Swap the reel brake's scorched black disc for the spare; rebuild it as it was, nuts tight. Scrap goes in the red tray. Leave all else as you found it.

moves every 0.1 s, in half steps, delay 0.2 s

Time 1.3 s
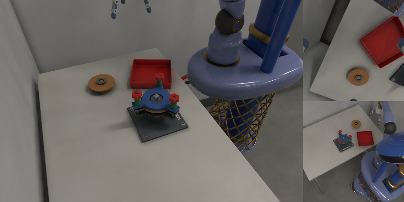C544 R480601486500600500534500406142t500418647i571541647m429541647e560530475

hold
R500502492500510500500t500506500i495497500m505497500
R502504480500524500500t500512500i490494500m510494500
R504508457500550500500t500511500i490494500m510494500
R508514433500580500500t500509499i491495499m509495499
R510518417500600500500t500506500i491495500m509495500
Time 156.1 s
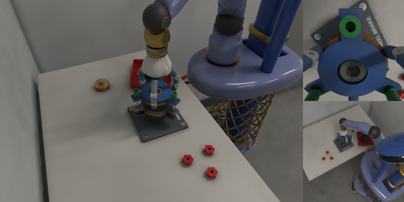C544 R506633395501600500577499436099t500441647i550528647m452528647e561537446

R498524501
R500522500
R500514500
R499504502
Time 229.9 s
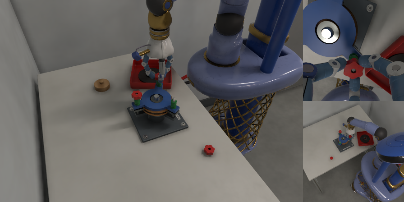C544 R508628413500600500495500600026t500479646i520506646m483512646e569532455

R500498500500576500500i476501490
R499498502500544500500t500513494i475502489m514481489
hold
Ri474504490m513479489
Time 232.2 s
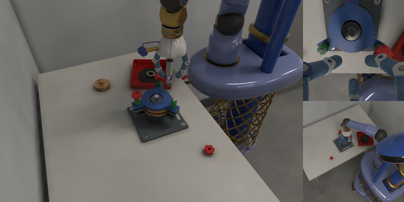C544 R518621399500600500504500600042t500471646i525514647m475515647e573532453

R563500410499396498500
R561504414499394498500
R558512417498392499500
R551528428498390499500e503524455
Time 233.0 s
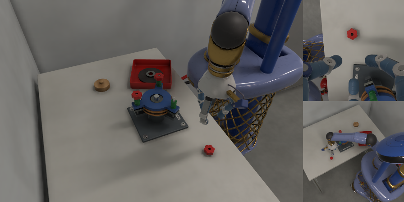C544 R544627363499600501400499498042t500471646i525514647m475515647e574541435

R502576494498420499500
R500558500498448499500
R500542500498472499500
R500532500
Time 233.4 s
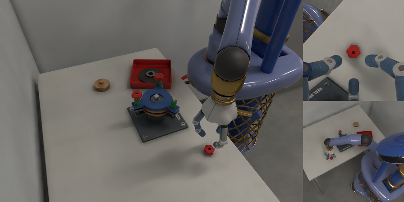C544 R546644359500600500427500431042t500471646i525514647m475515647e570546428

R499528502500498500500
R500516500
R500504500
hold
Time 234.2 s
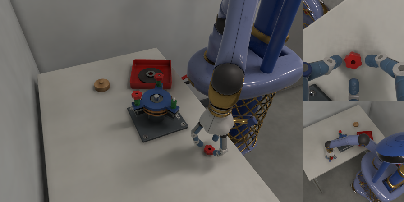C544 R546653359500600500435500424042t500471646i525514647m475515647e568548425

R499522502499540502500t500502500i498499500m502498500
R499520502499524502500t500507500i493496500m507495500
R499516502500508500500i495497500m504497500
R499510502t500503499i494497498m505497498
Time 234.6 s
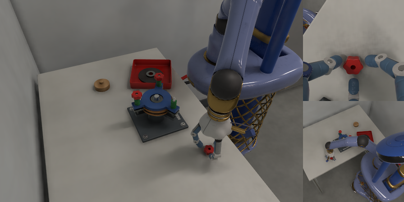C544 R546658359500600500416500446040t500472646i524514647m476514647e569550423

Rt500500501i498499500m502499500
Rt500499500i500501500m500501500
R500498500t500505499i494497498m506497498
R500488500t500510496i488493494m512493494
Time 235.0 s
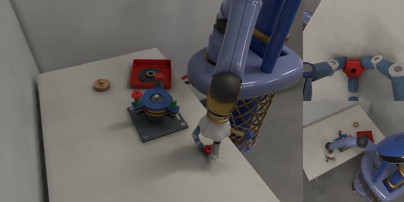C544 R546660359500600500415500447030t500476646i520511646m480511646e569551422

R500476500t500512495i484491492m516491492
R502470501
R500472500
R500482500
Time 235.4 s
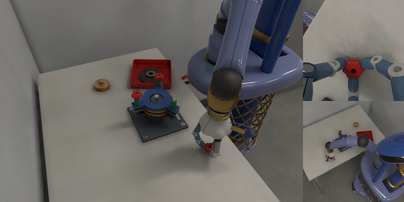C544 R546656359500600500415500447027t500479646i518510645m482510646e570550423

hold
hold
hold
hold
R500488500500484500500
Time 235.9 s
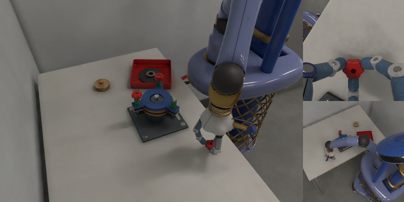C544 R546653359500600500415500447026t500479646i518510645m482510646e570548424

R500472500500462500500
R500452500500434500500
R500436500500410500500
R499428502500398500500
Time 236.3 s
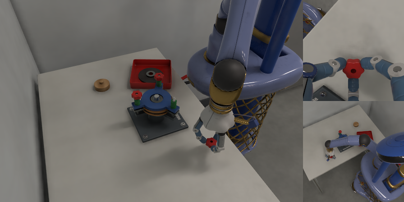C544 R547649359500600500427500431026t500479646i518510645m482510646e569547426

R497426503500394500500
R494432507502392499500e490484526
R488440511502392499500e491486524
R482450518500392500500
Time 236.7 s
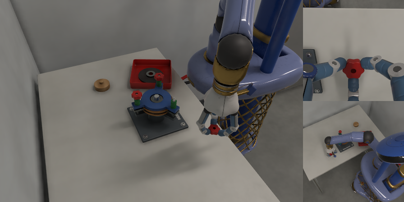C544 R546633359500600499496499400026t500479646i518510645m482510646e566543433

R474458525500392500500
R467470532502392501500
R459478538502392501500
R453488544500392500500
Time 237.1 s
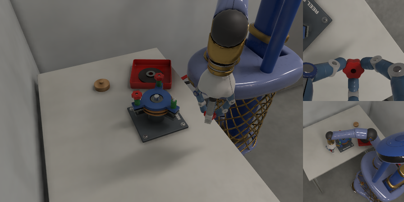C544 R542623364500600500571500429026t500479646i518510645m482510646e563540439

R449494551500392500500
R448498553502392501500
R448500553502392501500
R450502550500398500500
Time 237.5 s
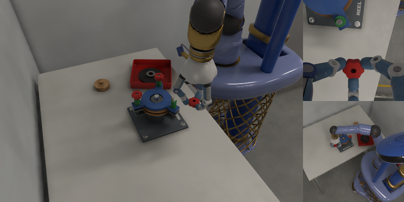C544 R531621374500600500600500504026t500479646i518510645m482510646e559537447

R456504543500412500500
R470508529502440501500
R485512514502468501500
R494510507
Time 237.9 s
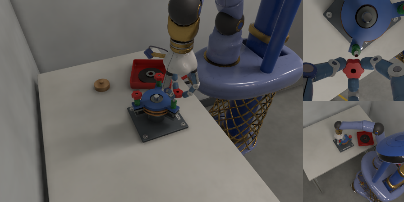C544 R521622384500600500574500568026t500479646i518510645m482510646e555536454

R499504502500498500500
Ri485493493
hold
hold
R499504502
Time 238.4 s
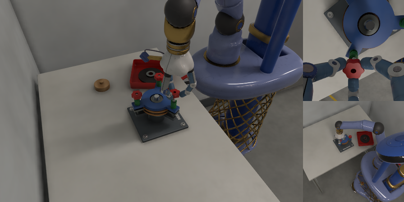C544 R520623385500600500567500574026t500479646i518510645m482510646e554536454

R498508499
R498510499
R500510500
R500506500
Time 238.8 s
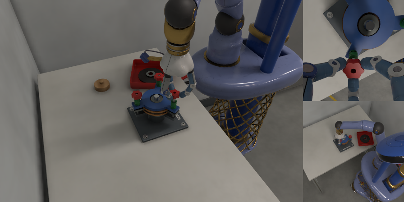C544 R519624385500600500567500574026t500479646i518511645m482510646e554536454

hold
hold
R500506500
R500512500500502500500
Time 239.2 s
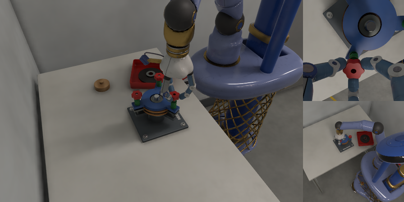C544 R519626385500600500567500574026t500479645i518511645m482510646e553536454

R500508500500518500500
R500502500500540500500
R498500499500570500500
R498500499500598500500
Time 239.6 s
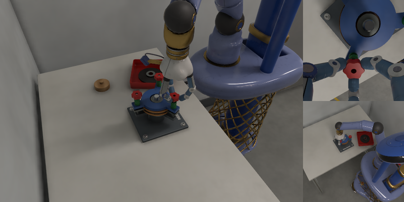C544 R519627385500600501574500567026t500479645i518511646m482511646e553536453

R500500500500610500500
R500500500500612500500
R500500500500612500500e518498489
R500500500500612500500
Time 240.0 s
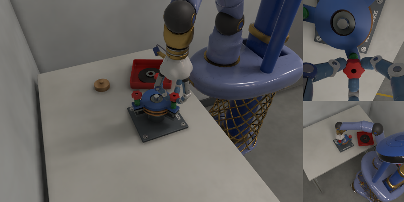C544 R519627385501600500600499500026t500479645i519510646m482511646e555536452

R500500500500610500500
R500500500500610500500i484494493
R500502500500612500500
R500502500500612500500
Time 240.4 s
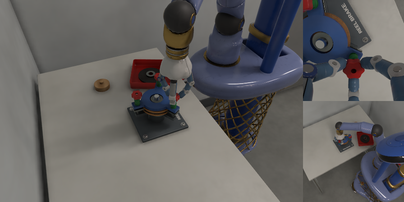C544 R519627385500600500566499425026t500479645i519510646m482511646e558536451

R500500500500612500500
R500500500500612500500
R500502500500610500500
R500502500500610500500
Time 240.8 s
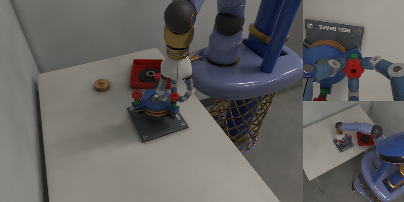C544 R519627385500600499488499401026t500479645i518510646m482511646e561535449

R500500500500612500500
R501500498500612500500
R501500498500612500500
R500500500500612500500
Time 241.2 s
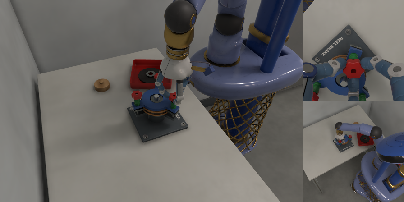C544 R519627385500600500417500444026t500479645i518510646m482511646e563536448

R500500500500612500500
R500500500498610499500e516502488
R500500500500610500500
R500500500500612500500
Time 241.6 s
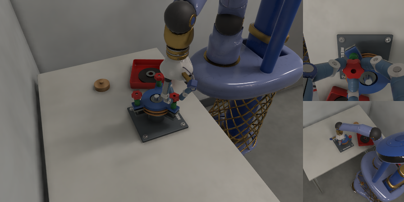C544 R519627385500600500403500525026t500479645i518511646m481510646e565536446

R500500500500612500500
R500500500499612502500
R498500499500610500500
R498500499500608500500
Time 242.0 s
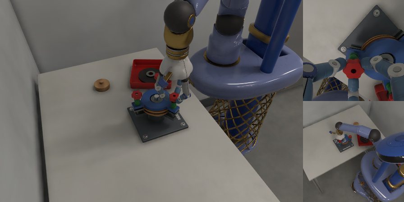C544 R519627385500600500454500589026t500479645i518511646m482511646e568536444

R498500499500594500500
R500500500500570500500
R500500500500540500500
hold
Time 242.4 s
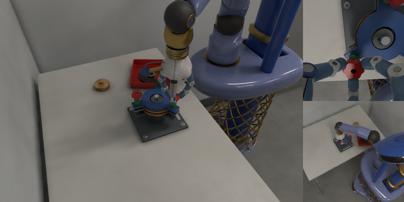C544 R519627385500600500527500596026t500479645i518511646m481511646e571537442

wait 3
Rt500508497i488496495m512494495
Rt500503499i496499499m504498499
Rt500499500i501500500m499500500
R498500499500494500500t500499500i501500500m499500500
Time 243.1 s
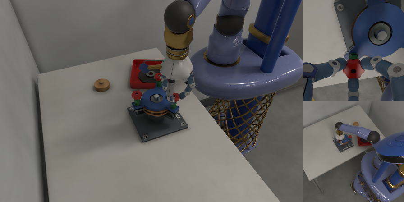C544 R519627385500600500537500593027t500479645i518511646m481511646e571537442

R498502499500464500500t500498500i501501500m499501500
R500502500500428500500t500498500i502501500m499501500
R500500500500402500500t500496500i503502500m497502500
R499498502500388500500t500497500
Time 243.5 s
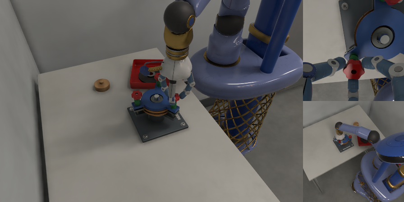C544 R519628385500600500519500598031t500477646i520512646m479512646e571537442

R500498500500384500500i503501500
R500500500500384500500t500498500i502501500m498501500
R500500500500382500500i502501500
R499498502500382500500t500498501m499501500
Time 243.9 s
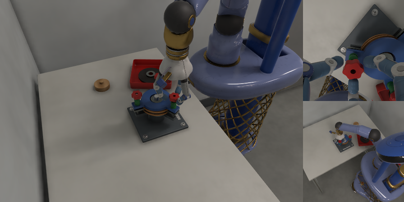C544 R519627385500600500439500580038t500474646i523514646m476513646e568536444

R499498502500384500500
R500500500501384498500
R500500500501382498500
R500500500500382500500
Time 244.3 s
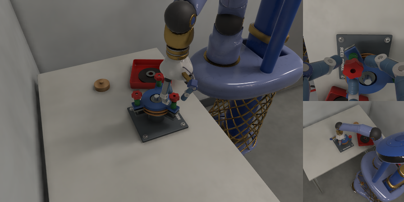C544 R519627385499600500400499503041t500471647i525514646m475514646e565536446

R500498500500382500500e496500505
R500498500500384500500
R500500500500384500500
R499500502501382498500
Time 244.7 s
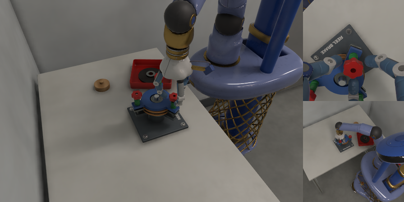C544 R519627385500600500436500423042t500471647i525514646m475514646e563536448

R502500501501382498500
R500500500500384500500
R500500500500384500500
R500500500500382500500
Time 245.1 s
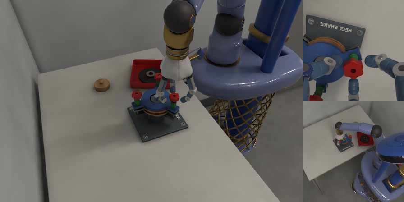C544 R520627385500600500519500402042t500471647i525514646m475514646e560536449

R500500500500382500500
R500500500500382500500
R500498500500382500500
R500498500500386500500t500503500i498499500m502499500
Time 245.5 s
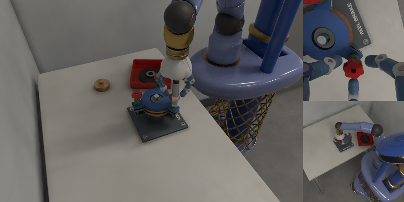C544 R520627385500600500588500453042t500471647i525514646m475514646e558536451

R499500502500396500500t500509500i494496500m507496500
R500500500500412500500t500501500i498499500m502499500
R500500500498448499500t500505498i494496498m506496498
Rt500503500i499499500m502499500
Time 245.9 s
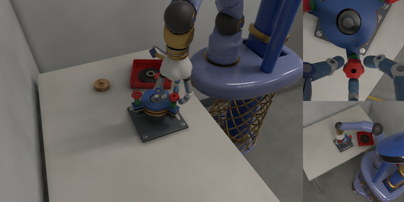C544 R519627385500600501594500533033t500477647i522513646m479513647e555536452

R499498502500498500500t500504500i497498500m503498500
R500498500500506500500t500499500i499499500m501499500
R500500500500538500500t500505497i492496496m508496496
R500500500500574500500t500509495i487493493m513493493e516498490
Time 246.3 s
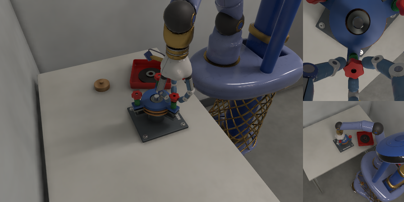C544 R519627385500600500588500547029t500478647i520512646m480511647e554536453

R500500500500598500500t500508497i489495495m511493495
R500498500500612500500t500508497i487495495m512492495
R500498500500616500500t500509496i485495494m513492494
R500498500500618500500t500510496i485494493m514491493
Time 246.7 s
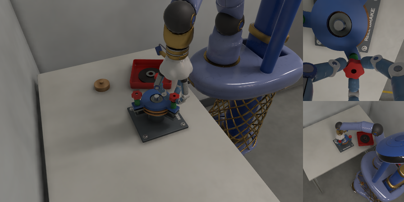C544 R519627385500600500599500490027t500479645i520510645m482511646e556536452

R500498500500618500500
R500498500500618500500
R500498500500618500500
R500498500500618500500
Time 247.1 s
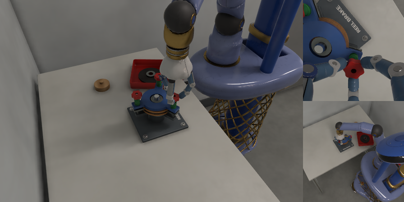C544 R519627385500600499554500416026t500479646i519510645m482510646e559536450

R500498500501616498500
R500498500501616498500
R500498500500618500500i484495493
R500500500500618500500
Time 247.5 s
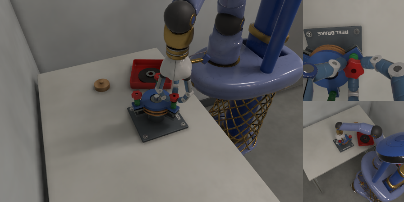C544 R519627385500600500469500405026t500479646i519510645m482510646e561536449

R500500500500618500500
R498498499500618500500
R498498499500618500500
R500500500500618500500e518500489
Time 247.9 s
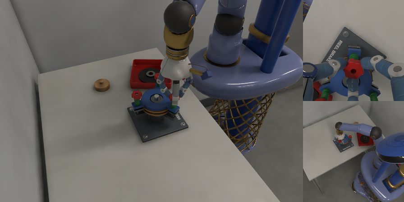C544 R519627385500600500406500465026t500479646i519510645m481510646e563536447

R500500500500618500500
R500498500500618500500
R500498500499616502500
R500498500501616502500
